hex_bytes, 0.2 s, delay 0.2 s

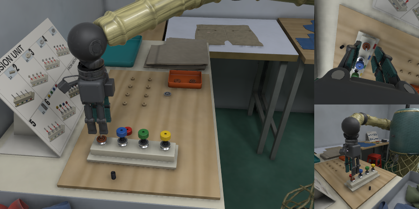R -156 503 624, 0 100 0, 4 0 100, 40. Base. Camera 1426, 0 58 81, 100 0 0

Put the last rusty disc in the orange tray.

80180B8FE800800800A5A800800800
